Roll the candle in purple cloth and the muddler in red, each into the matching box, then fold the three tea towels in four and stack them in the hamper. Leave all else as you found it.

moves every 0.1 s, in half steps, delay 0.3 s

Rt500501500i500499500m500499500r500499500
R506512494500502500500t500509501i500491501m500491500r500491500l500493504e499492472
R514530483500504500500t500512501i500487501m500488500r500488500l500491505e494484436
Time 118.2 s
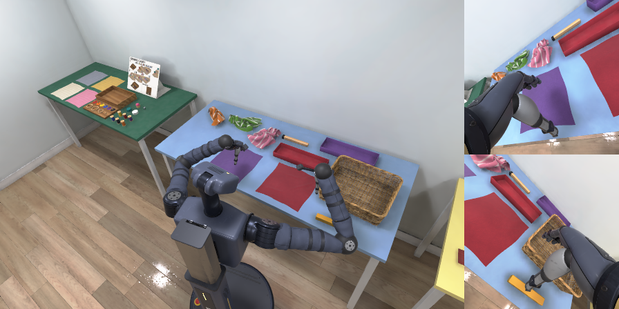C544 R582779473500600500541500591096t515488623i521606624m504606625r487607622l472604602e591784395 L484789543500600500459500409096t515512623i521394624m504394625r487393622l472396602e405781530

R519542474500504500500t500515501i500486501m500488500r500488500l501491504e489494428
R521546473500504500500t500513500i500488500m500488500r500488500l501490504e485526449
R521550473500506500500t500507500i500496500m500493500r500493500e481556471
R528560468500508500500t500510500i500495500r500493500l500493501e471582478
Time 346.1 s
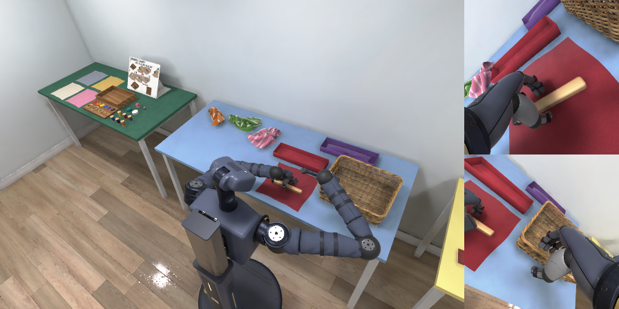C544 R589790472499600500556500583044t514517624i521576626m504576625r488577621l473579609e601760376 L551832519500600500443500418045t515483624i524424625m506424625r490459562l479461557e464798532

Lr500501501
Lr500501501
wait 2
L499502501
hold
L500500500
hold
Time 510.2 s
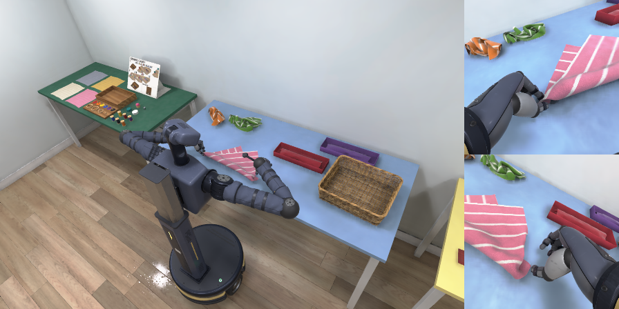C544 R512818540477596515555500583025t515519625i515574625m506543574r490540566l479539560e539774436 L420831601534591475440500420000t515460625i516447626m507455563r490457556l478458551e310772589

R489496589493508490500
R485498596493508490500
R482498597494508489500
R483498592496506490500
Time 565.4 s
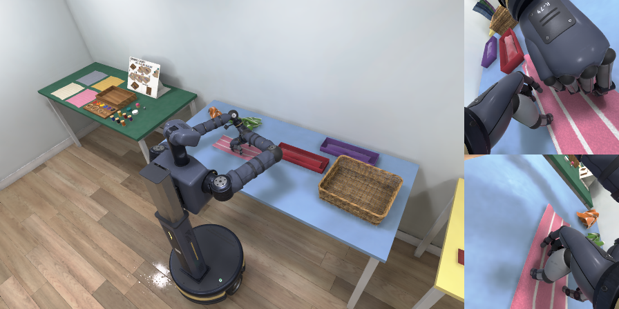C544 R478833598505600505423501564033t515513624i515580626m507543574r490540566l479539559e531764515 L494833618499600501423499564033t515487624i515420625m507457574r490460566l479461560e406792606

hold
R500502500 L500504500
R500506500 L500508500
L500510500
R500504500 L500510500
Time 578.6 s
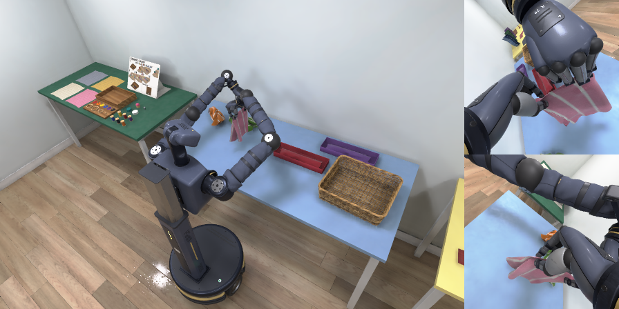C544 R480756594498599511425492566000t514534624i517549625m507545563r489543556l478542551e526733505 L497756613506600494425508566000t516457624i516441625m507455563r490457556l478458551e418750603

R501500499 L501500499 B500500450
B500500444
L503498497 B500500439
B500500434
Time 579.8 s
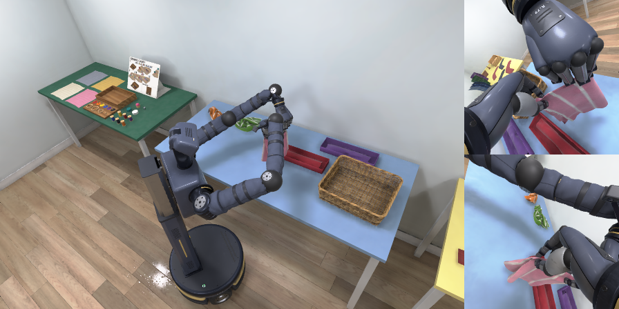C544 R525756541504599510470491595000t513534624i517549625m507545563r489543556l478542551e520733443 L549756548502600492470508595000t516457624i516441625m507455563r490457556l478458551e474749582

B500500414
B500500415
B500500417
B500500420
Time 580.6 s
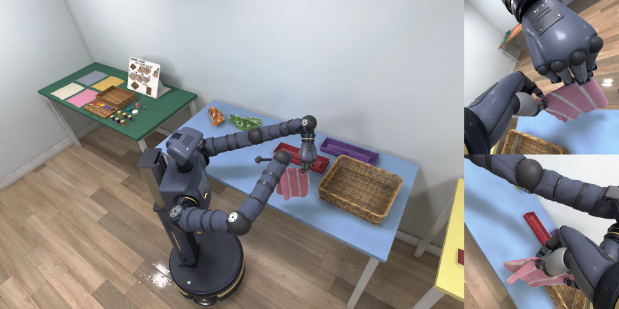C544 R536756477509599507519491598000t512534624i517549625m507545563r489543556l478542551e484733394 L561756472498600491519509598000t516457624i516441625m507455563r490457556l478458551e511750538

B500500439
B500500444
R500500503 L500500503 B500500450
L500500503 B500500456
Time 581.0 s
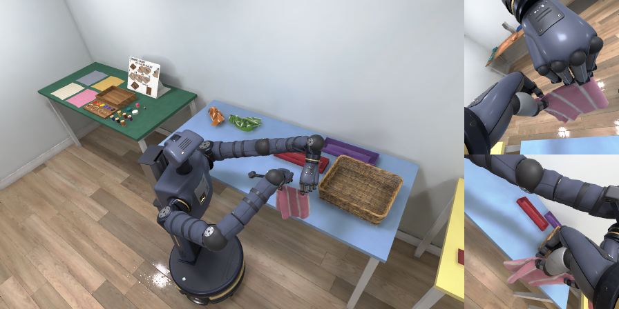C544 R531756451510599505539491592000t512534624i517549625m507545563r489543556l478542551e463733380 L554756441497600492539509592000t517457624i516441625m507455563r490457556l478458551e520750515

B500500463
L500498503 B500500469
R500500503 B500500476
B500500483
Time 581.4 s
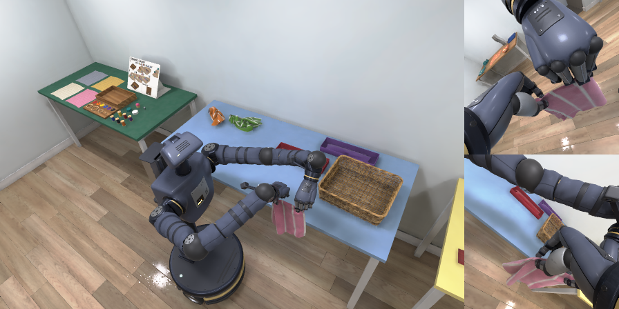C544 R524756433511599504552491585000t512534624i517549625m507545563r489543556l478542551e446733373 L546756420495600492552509585000t517457624i516441625m507455563r490457556l478458551e523750497

R501500504 L501500504 B500500491
B501500497
B505500500
B510500501
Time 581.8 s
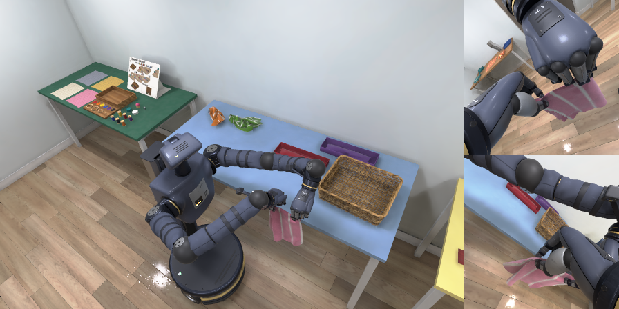C544 R521756426511599503557491582000t512534624i517549625m507545563r489543556l478542551e437733370 L541756411495600493557509581000t517457624i516441625m507455563r490457556l478458551e523750489

B517500501
B523500500
B529500500
B535500500
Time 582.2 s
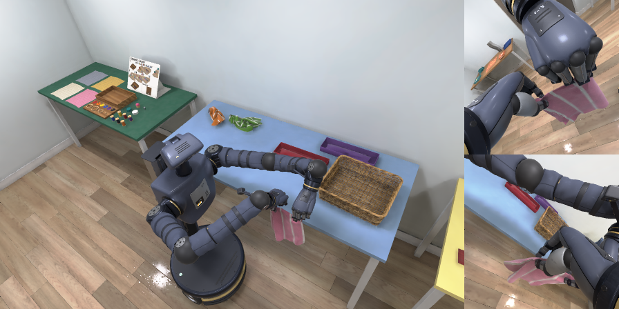C544 R523756425511599503557491581000t512534624i517549625m507545563r489543556l478542551e438733369 L544756410495600492558509581000t517457624i516441625m507455563r490457556l478458551e525750487

B541500500
B546500500
B550500501
B554500501
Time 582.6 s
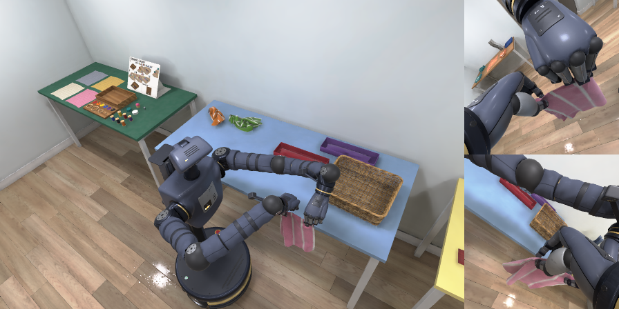C544 R534756418511599503557491581000t512534624i517549625m507545563r489543556l478542551e448733363 L555756403495600492558509581000t517457624i516441625m507455563r490457556l478458551e535750481

B559500500
B563500500
B565500500
B567500500
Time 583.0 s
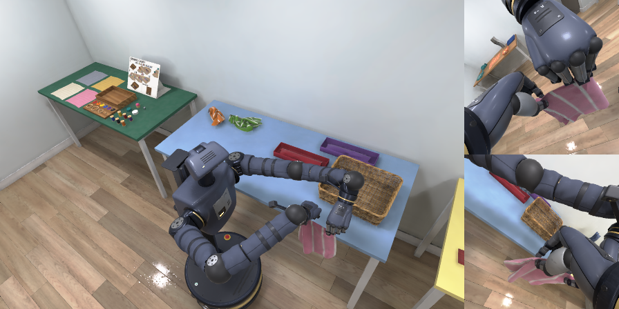C544 R553756406511599503557491582000t512534624i517549625m507545563r489543556l478542551e466733351 L574756391495600492557509581000t517457624i516441625m507455563r490457556l478458551e553750470

B570500500
B572500501
R501500499 B572500501
B572500500
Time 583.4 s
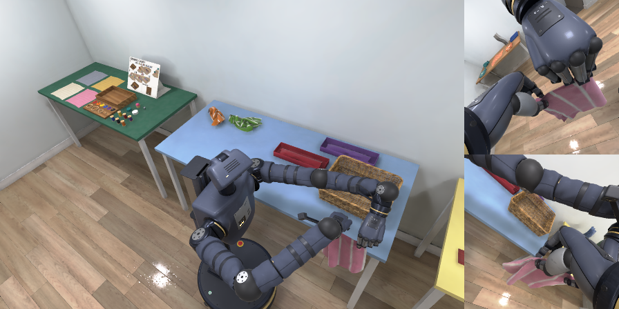C544 R578756391511599503557491582000t512534624i517549625m507545563r489543556l478542551e490733337 L598756376495600492557509581000t517457624i516441625m507455563r490457556l478458551e577750455

B572500500
B572500500
B570500500
B568500500
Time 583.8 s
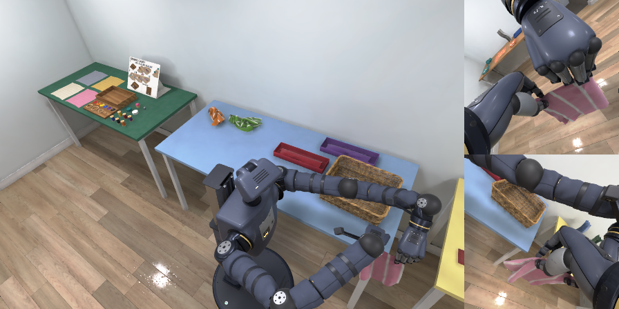C544 R604756374511599503557491582000t512534624i517549625m507545563r489543556l478542551e516733320 L625756360495600492557509581000t517457624i516441625m507455563r490457556l478458551e603750439

B565500501
B563500501
B559500500
B555500500
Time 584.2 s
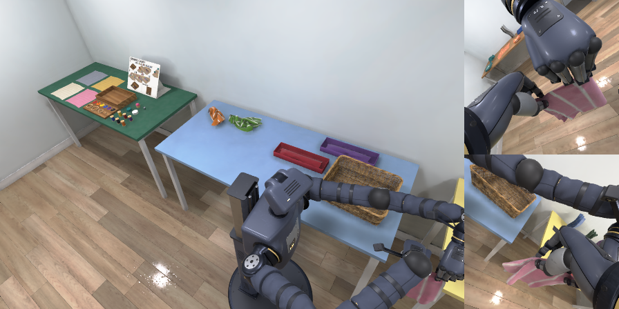C544 R630756358511599503557491582000t512534624i517549625m507545563r489543556l478542551e542733304 L651756344495600493557509581000t517457624i516441625m507455563r490457556l478458551e629750423

B551500500
B546500500
B541500500
B536500500
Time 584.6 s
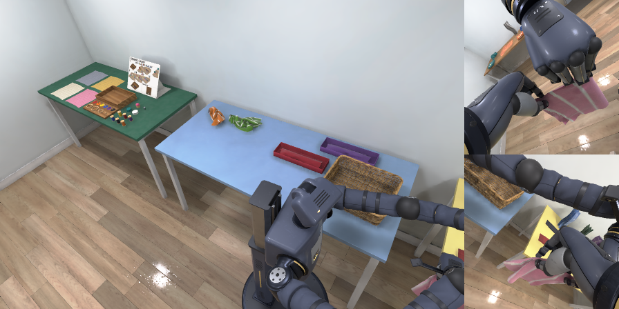C544 R651756345511599503557491582000t512534624i517549625m507545563r489543556l478542551e564733291 L672756331495600493557509581000t517457624i516441625m507455563r490457556l478458551e651750409

B530500500
B524500500
B518500500
B512500500
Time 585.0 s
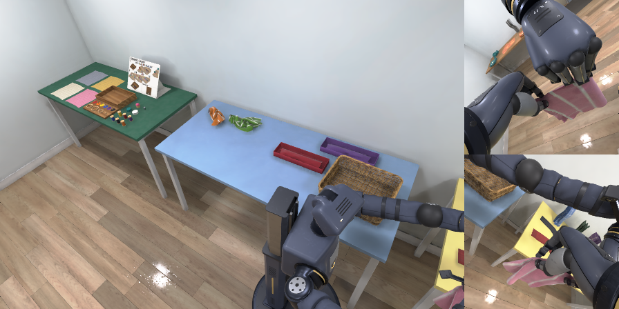C544 R666756336511599503557491582000t512534624i517549625m507545563r489543556l478542551e580733281 L686756322495600493557509581000t517457624i516441625m507455563r490457556l478458551e666750400

hold
B501500504
B500500511
B501500520
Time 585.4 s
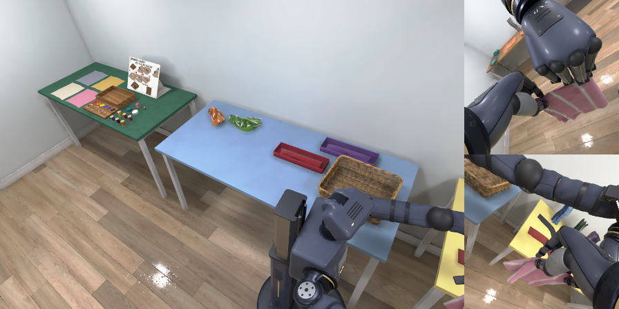C544 R672756333511599503557491582000t512534624i517549625m507545563r489543556l478542551e587733277 L692756318495600493557509581000t517457624i516441625m507455563r490457556l478458551e673750395

B502500528
R503500503 B502500536
R501500504 L503500503 B502500545
B503500552
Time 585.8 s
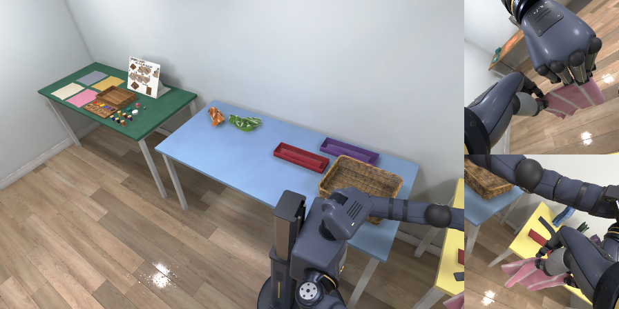C544 R674756337511599504554491584000t512534624i517549625m507545563r489543556l478542551e591733277 L695756323495600492554509584000t517457624i516441625m507455563r490457556l478458551e674750398

L499498504 B504500559
B504500564
R501500501 L501500501 B504500570
L500498503 B504501574
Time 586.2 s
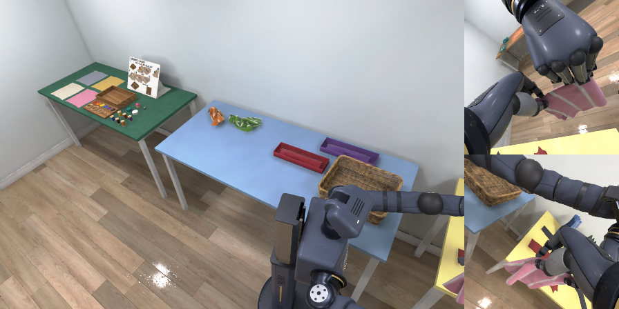C544 R681756354510599505542491591000t512534624i517549625m507545563r489543556l478542551e606733282 L705756343497600492542509590000t517457624i516441625m507455563r490457556l478458551e673750413

B505501578
B505501580
B505501582
B505501583
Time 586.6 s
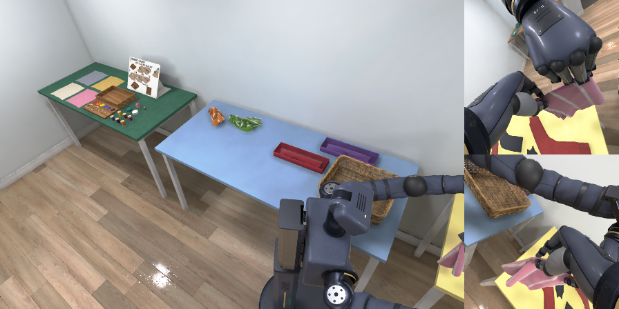C544 R689756380509599507521491597000t512534624i517549625m507545563r489543556l478542551e630733294 L714756375498600491522509597000t516457624i516441625m507455563r490457556l478458551e668750436

B505501583
B505501582
B505501580
B504501577
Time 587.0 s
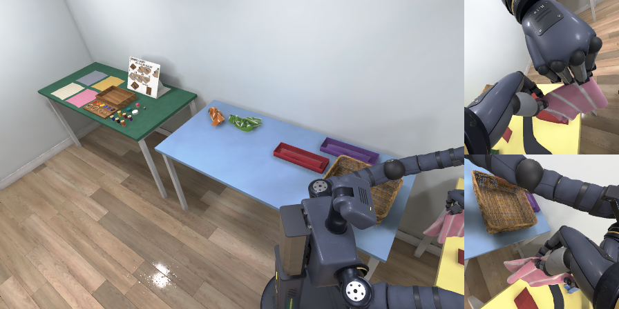C544 R690756412507599509497491600000t513534624i517549625m507545563r489543556l478542551e654733314 L716756413500600491497509600000t516457624i516441625m507455563r490457556l478458551e657750460

B504501573
B504501568
B504501562
B503501556
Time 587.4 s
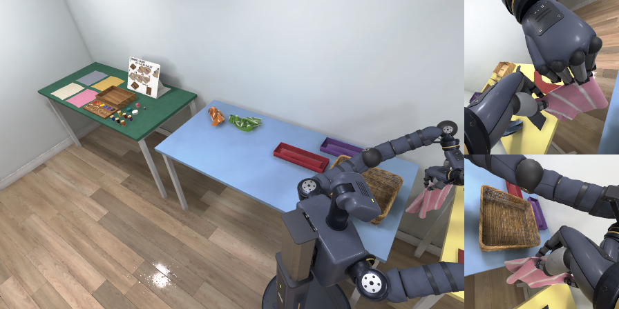C544 R684756442504599510473492596000t513534624i517549625m507545563r489543556l478542551e672733338 L708756449503600491474509596000t516457624i516441625m507455563r490457556l478458551e640750481

L500500497 B502501549
B502501542
R500500497 B502501535
B502501526
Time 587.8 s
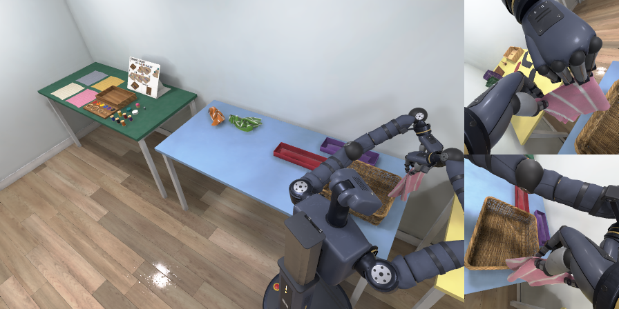C544 R674756464503599511456492590000t513534624i517549625m507545563r489543556l478542551e682733360 L697756475504600492457509590000t516457624i516441625m507455563r490457556l478458551e623750495

R503500497 L503500497 B501501517
B500501508
hold
hold
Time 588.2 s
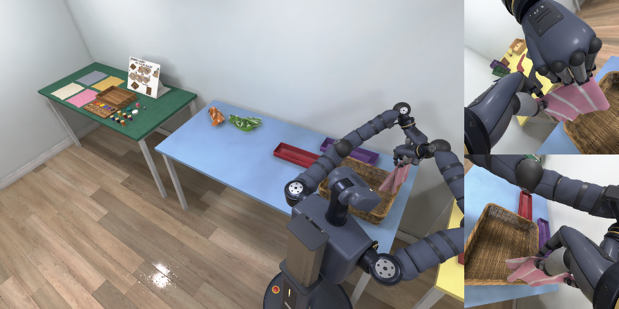C544 R668756474502599511448492585000t513534624i517549625m507545563r489543556l478542551e686733373 L689756487505600492448509585000t516457624i516441625m507455563r490457556l478458551e612750501

hold
hold
B500500500
hold
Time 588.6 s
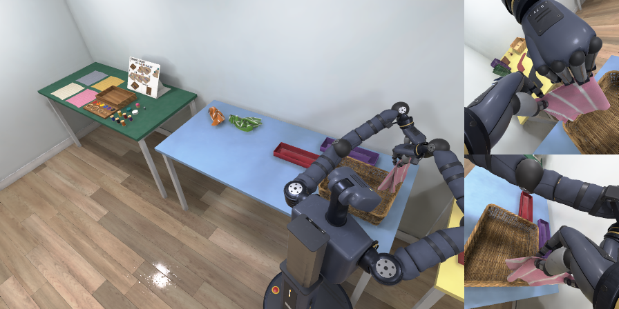C544 R667756474502599511447491585000t513534624i517549625m507545563r489543556l478542551e686733375 L689756488505600492448509585000t516457624i516441625m507455563r490457556l478458551e611750501

hold
hold
hold
hold
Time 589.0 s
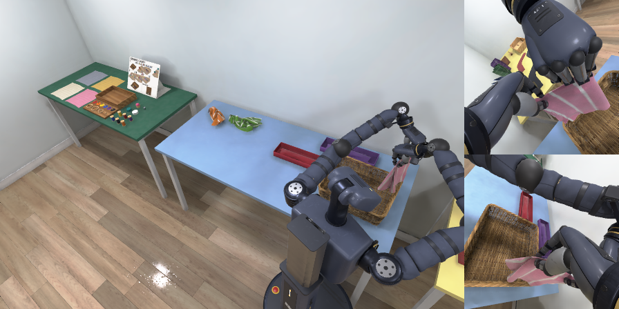C544 R667756474501599511447491585000t513534624i517549625m507545563r489543556l478542551e686733375 L689756488505600492448509585000t516457624i516441625m507455563r490457556l478458551e611750501

hold
hold
hold
hold
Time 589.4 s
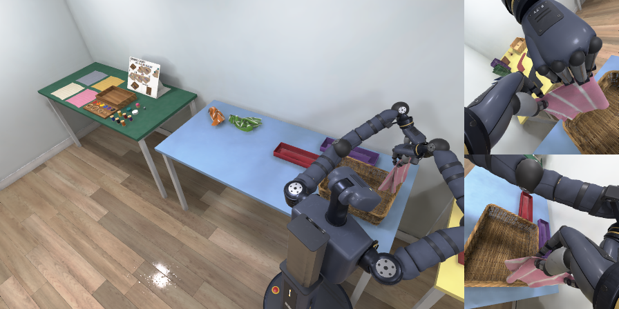C544 R667756475501599511447491585000t513534624i517549625m507545563r489543556l478542551e686733375 L689756488505600492448509585000t516457624i516441625m507455563r490457556l478458551e611750501

hold
hold
hold
hold
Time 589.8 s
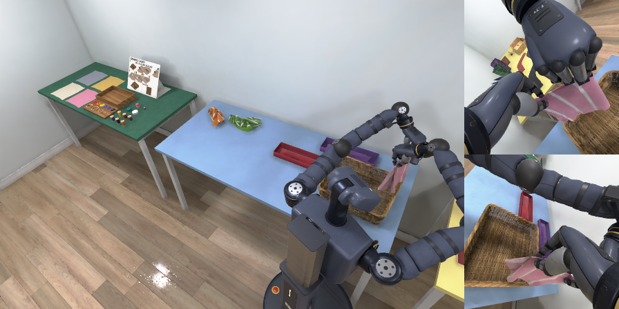C544 R667756475501599511447491585000t513534624i517549625m507545563r489543556l478542551e686733375 L689756488505600492448509585000t516457624i516441625m507455563r490457556l478458551e611750501

hold
hold
hold
hold
